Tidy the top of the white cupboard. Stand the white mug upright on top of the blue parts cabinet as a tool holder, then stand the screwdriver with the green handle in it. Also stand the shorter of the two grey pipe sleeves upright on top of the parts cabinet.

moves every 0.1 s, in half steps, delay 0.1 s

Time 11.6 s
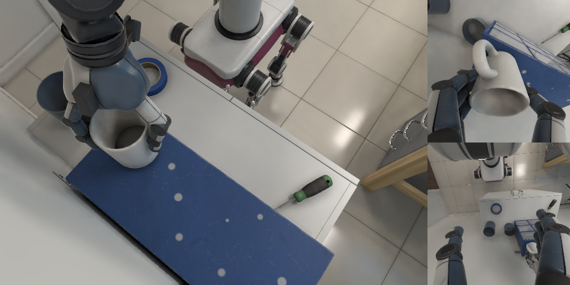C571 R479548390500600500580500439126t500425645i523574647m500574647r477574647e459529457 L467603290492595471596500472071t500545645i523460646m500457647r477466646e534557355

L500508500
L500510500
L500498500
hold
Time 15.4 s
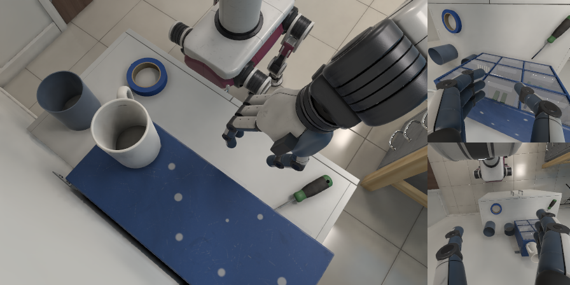C571 R479548390500600500580500439126t500425645i523574647m500574647r477574647e459529457 L517619290465594504574530439052t500537645i523467646m500468647r477468647e589571348

L554592473490528478500i500498500m500498500r500498500e501530488
L556590474491526475500e496526488
L557590476490526473500e497524490
L556590477491524475500e497524490
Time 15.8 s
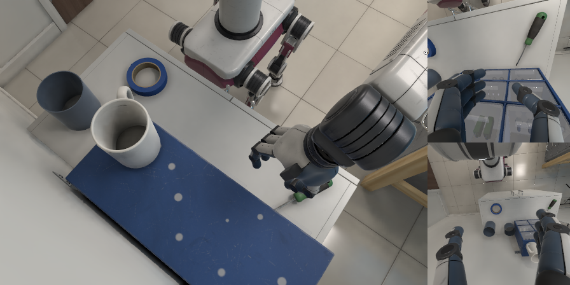C571 R479548390500600500580500439126t500425645i523574647m500574647r477574647e459529457 L529638285480598504562516424048t500534645i523468646m500468646r477468646e589577345

L553594480492522477500e494526489
L550598482494516481500e496532488
L541600487497510486500
L531598490498506492500
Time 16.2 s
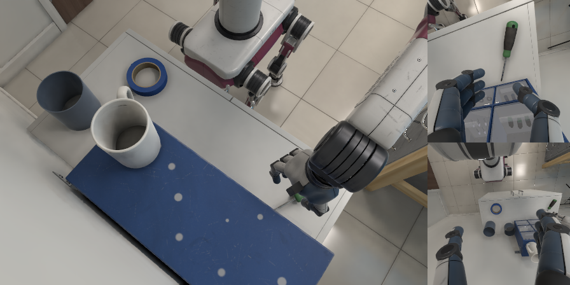C571 R479548390500600500580500439126t500425645i523574647m500574647r477574647e459529457 L540658280497600501551503414050t500535645i523467646m500467646r477467646e588583342

L519590494
L510570497
L504548498
L502524499
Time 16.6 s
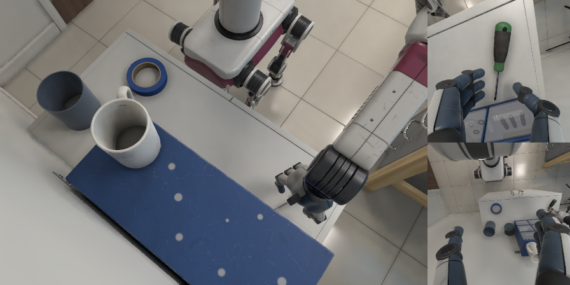C571 R479548390500600500580500439126t500425645i523574647m500574647r477574647e459529457 L545677279500600501548500413050t500535645i523467646m500467646r477467646e586590340

hold
hold
hold
hold
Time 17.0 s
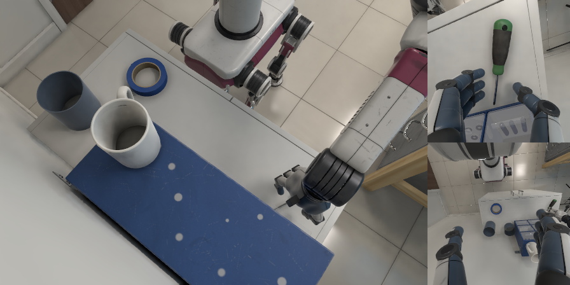C571 R479548390500600500580500439126t500425645i523574647m500574647r477574647e459529457 L546680278500600500549500413050t500535645i523467646m500467646r477467646e586591340

L498502501t500495500i500504500m500505500r500505500
L496506502500502500500
L496510505500504500500t500495500i500504500
L494510506t500499500i500501500m500499500r500499500
L496510505500504500500t500495499i500502500m500502500r500502500
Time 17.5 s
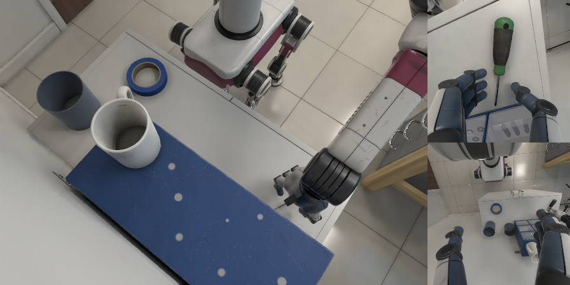C571 R479548390500600500580500439126t500425645i523574647m500574647r477574647e459529457 L545681279500600500547500412041t500530645i523471646m500472646r477472646e586591340

L496508505t500498500i500503500
L497510504t500494499m500503500r500503500
L498510501t500500501i500500501m500501500r500501500
L500512500t500501500i500501500
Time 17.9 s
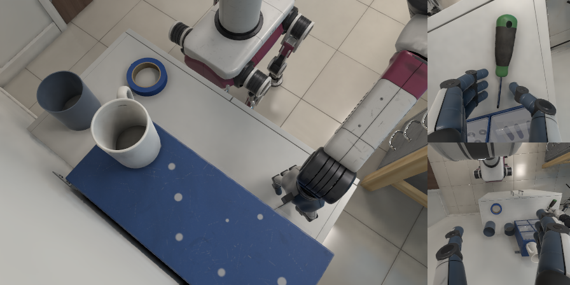C571 R479548390500600500580500439126t500425645i523574647m500574647r477574647e459529457 L544683280500600500546500411036t500527645i523473646m500473646r477474646e585592339

L500512500
L500512500t500501500i500501500
L500512500
L500512500
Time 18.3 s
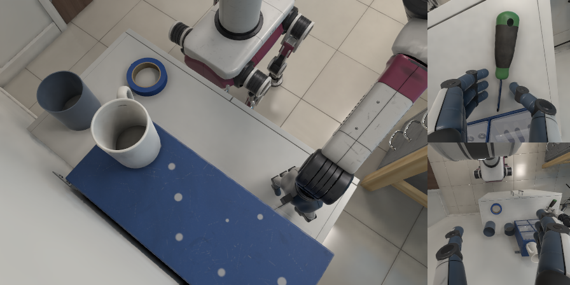C571 R479548390500600500580500439126t500425645i523574647m500574647r477574647e459529457 L544686280500600500546500411037t500528645i523473647m500473646r477474646e585593339

L500512500
L500512500
L500510500
L500510500500502500500
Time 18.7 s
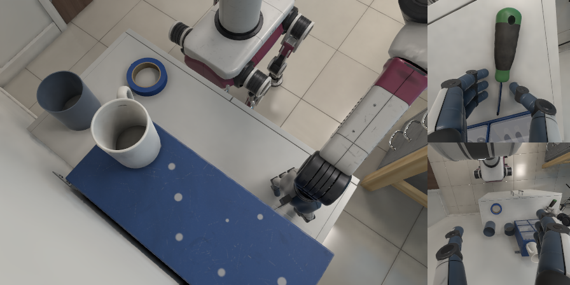C571 R479548390500600500580500439126t500425645i523574647m500574647r477574647e459529457 L544689280500600500546500411037t500528645i523473647m500473646r477474646e584594339

L500508500
L500508500
L500510500
L500500500
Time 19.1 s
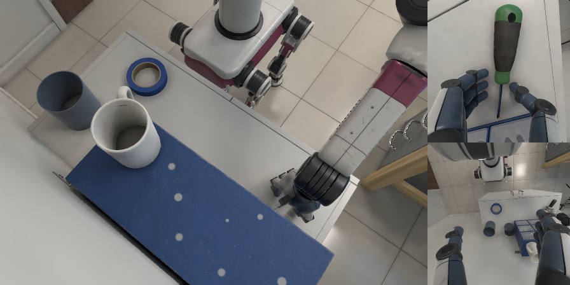C571 R479548391500600500580500439126t500425645i523574647m500574647r477574647e459529457 L544690280500600500545500411037t500528645i523473647m500473646r477474646e583595338

hold
hold
hold
hold
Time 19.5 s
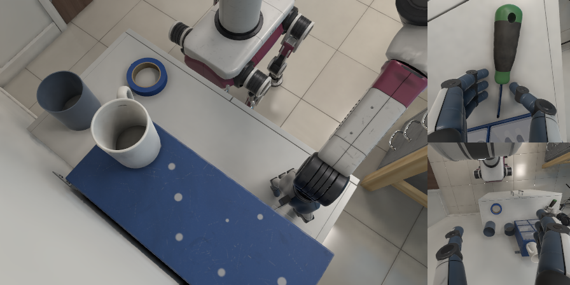C571 R479548390500600500580500439126t500425645i523574647m500574647r477574647e458529457 L544690280500600500545500411037t500528645i523474647m500473646r477474646e583595338

hold
L499500498t500498500i500503500m500502500r500502500
Lt500495500i500505500m500504500r500504500
L499500498498500501500i500505500m500504500r500504500
Lt500495500i500505500m500504500r500504500
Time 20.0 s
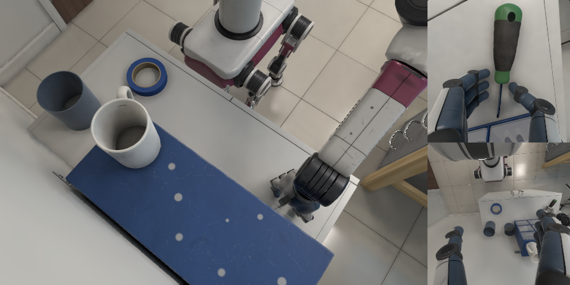C571 R479548390500600500580500439126t500425645i523574647m500574647r477574647e459529457 L544690280500600500545500411032t500526645i523477647m500476646r477476646e583595338

Lt500495500i500505500m500504500r500504500
Lt500495500i500505500m500504500r500504500
Lt500495500i500505500m500504500r500504500
Lt500495500i500505500m500504500r500504500
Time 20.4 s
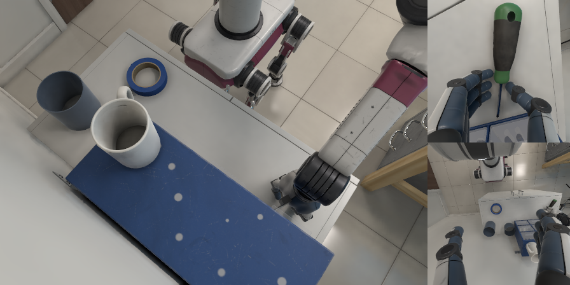C571 R479548390500600500580500439126t500425645i523574647m500574647r477574647e459529457 L544690280500600500545500411022t500520645i523482647m500480646r477481646e584595338

Lt500495500i500505500m500504500r500504500
Lt500495500i500500499m500504500r500504500
Lt500498500m500504500r500504500
Lt500501500i500498500m500504500r500504500
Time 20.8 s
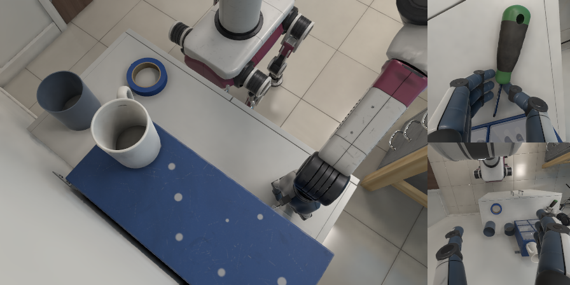C571 R479548390500600500580500439126t500425645i523574647m500574647r477574647e459529457 L544690280500600500545500411013t500515645i523484647m500485646r477485646e584595338

Lm500504500r500504500
Lm500504500r500504500
Lm500504500r500504500
Lm500504500r500505500
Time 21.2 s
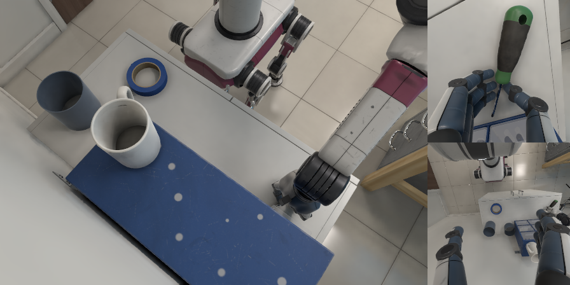C571 R479548390500600500580500439126t500425645i523574647m500574647r477574647e459529457 L544690280500600500545500411009t500516645i523483647m500490646r477490646e584595338

Lm500505500r500505500
Lm500505500r500505500
Lt500492497i500505498m500503498r500503498
Lt500483493i500509497m500506496r500506496
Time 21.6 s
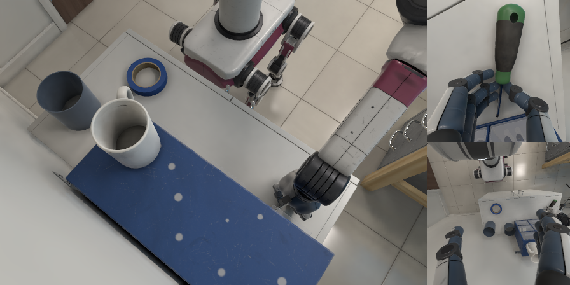C571 R479548390500600500580500439126t500425645i523574647m500574647r477574647e459529457 L544690280500600500545500411005t500517645i523483647m500495647r477495647e584595338

Lt500477489i500512496m500509495r500509495
L500494500t500480490
L499482503i500512495m500510495r500511495
L500468509500498500500i500513495
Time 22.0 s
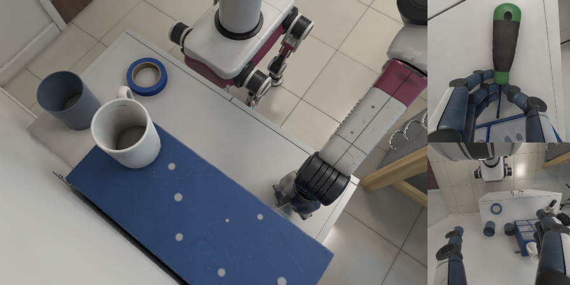C571 R479548390500600500580500439126t500425645i523574647m500574647r477574647e459529457 L544689280500600500545500411000t500513644i523484646m500494645r477495645e584595338

L500454516501498502500
L500436525499494507500
L498420535496488514500
L496410543494484519500
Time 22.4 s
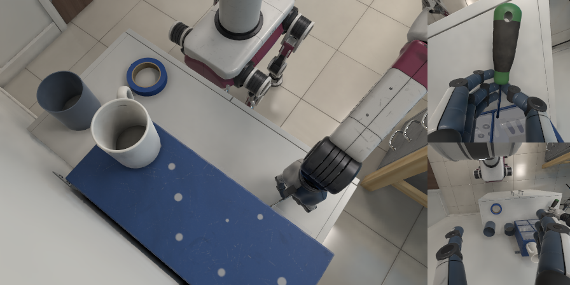C571 R479548390500600500580500439126t500425645i523574647m500574647r477574647e459529457 L544678284496600498548500412000t500513644i523485646m500495645r477495645e589589341

L493406545494482522500e587496548
L487404539493480524500e583512548
L482402535493478524500e568518543
L475400529492476523500e555528534
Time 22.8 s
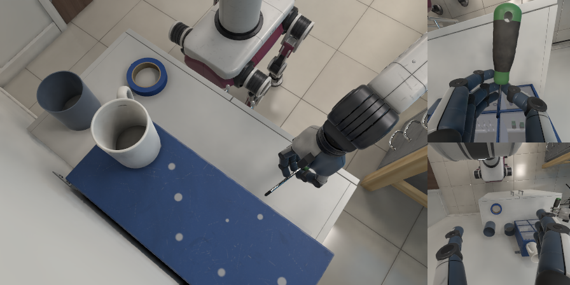C571 R479548390500600500580500439126t500425645i523574647m500574647r477574647e458529457 L541658292480598491559504420000t500513644i523485646m500495645r477495645e607588351

L471400522490476524500e540532524
L467402515487474523500e526528515
L464404508487474523500e514512509
L459406504486474521500e503500501
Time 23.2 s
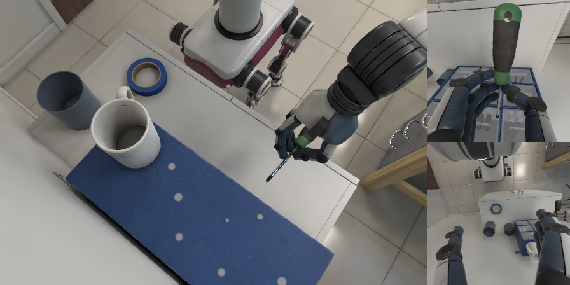C571 R479548390500600500580500439126t500425645i523574647m500574647r477574647e459529457 L535637296467592477572509431000t500513644i523485646m500495645r477495645e616594357

L454406500484474520500e494488497
L452408499481476519500e487478493
L446408497481476519500
L445410496480476518500
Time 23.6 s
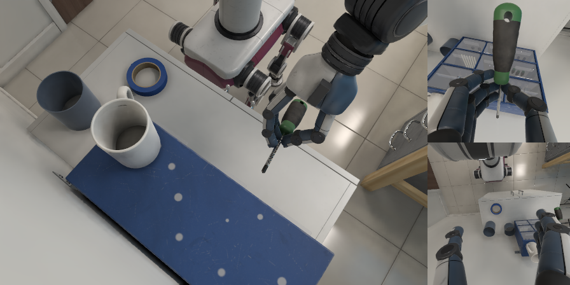C571 R479548390500600500580500439126t500425645i523574647m500574647r477574647e459529457 L525617296460582460582512444000t500513644i523485646m500495645r477495645e616592356

L442412493479476516500
L441414491477476517500
L438416490477478517500
L436416491477478517500
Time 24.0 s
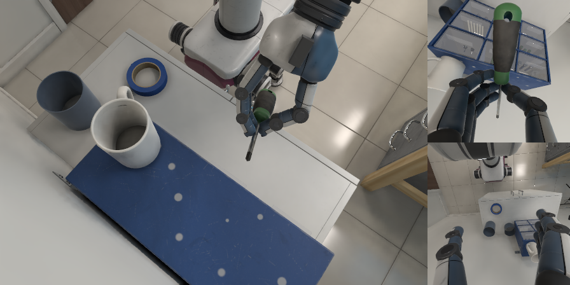C571 R479548390500600500580500439126t500425645i523574647m500574647r477574647e459529457 L512599294460570441589515458000t500513644i523485646m500495645r477495645e609581354

L433418491476478515500
L431420490476480515500
L429422491476480515500e431446494
L429426491474480514500t500482492i500514495m500510496r500510496e425450495
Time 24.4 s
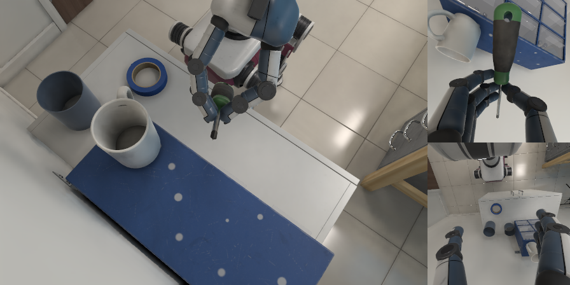C571 R479548390500600500580500439126t500425645i523574647m500574647r477574647e459529457 L498581291464555425593519469000t500513644i523485646m500495645r477495645e597568353

L426430490474480514500e419452498
L428434489472480515500e416458500
L430444488472480515500
L440464489474480514500
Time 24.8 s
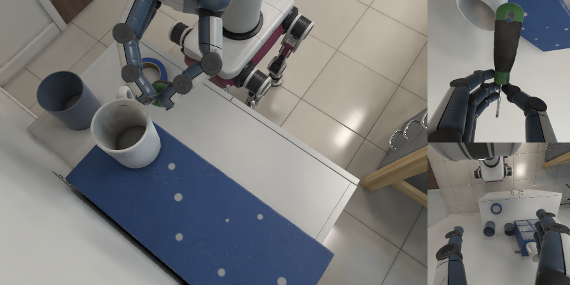C571 R479548390500600500580500439126t500425645i523574647m500574647r477574647e459529457 L483566289471536411595524479000t500513644i523485646m500495646r477495646e580558352

L450484491475482513500
L468502495479486511500
L483514498484492509500
L493516499489496506500
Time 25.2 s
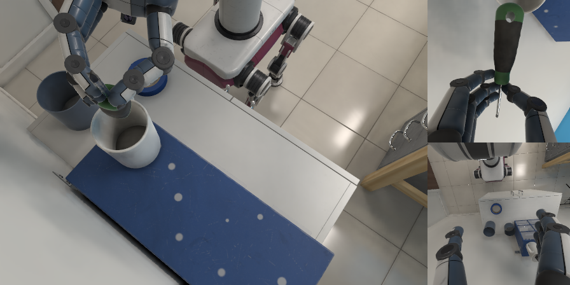C571 R479548390500600500580500439126t500425645i523574647m500574647r477574647e459529457 L474563287480518404594530486000t500513644i523486646m500495646r477495646e566554352

L497508499
hold
hold
hold
hold
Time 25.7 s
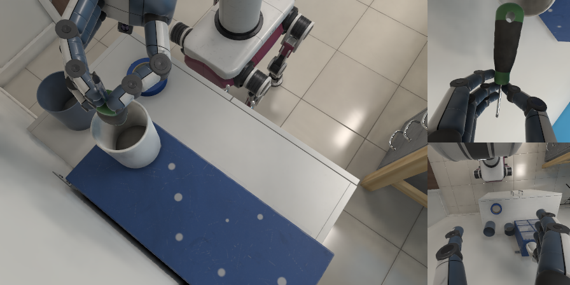C571 R479548390500600500580500439126t500425645i523574647m500574647r477574647e459529457 L473565287480515403594531486000t500513644i523486646m500495646r477495646e564555352

L498516501
L497534504
L496554502
L496562502e495524482
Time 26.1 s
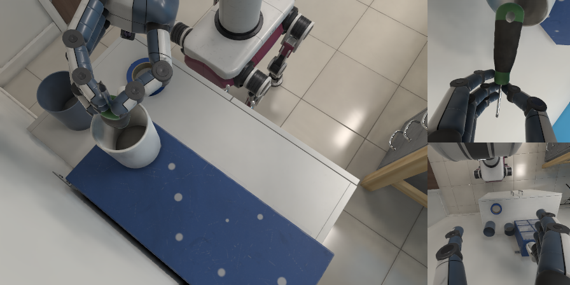C571 R479548390500600500580500439126t500425645i523574647m500574647r477574647e459529457 L473569287480515403594531486000t500513644i523486646m500495646r477495646e564555351

L495566503
L496566505
L496558505
L496544502
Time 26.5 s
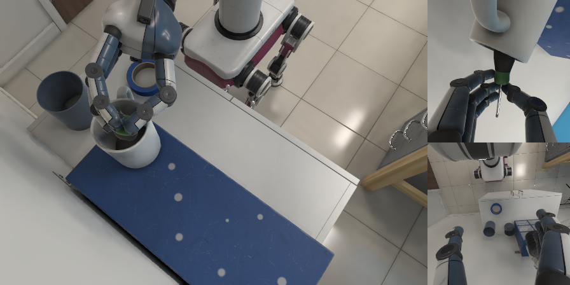C571 R479548390500600500580500439126t500425645i523574647m500574647r477574647e459529457 L472583288480515403594531486000t500513644i523486646m500495646r477495646e562560348

L498534501
L498526501
L498516501
hold
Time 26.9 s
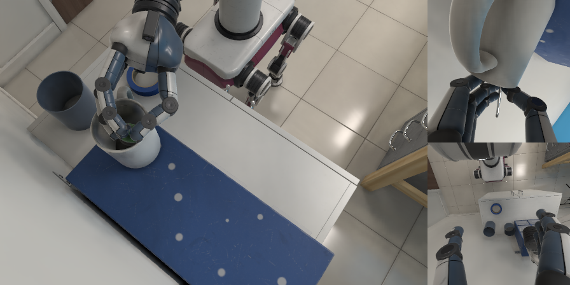C571 R479548390500600500580500439126t500425645i523574647m500574647r477574647e459529457 L472590288480515403594531486000t500513644i523486646m500495646r477495646e561562346

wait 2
Lt500491496i500507497m500505498r500506497
L500498500t500499500i500501500m500501500r500501500
Lt500501500i500498500m500499500r500498500
Lt500502500i500497500m500497500r500497500
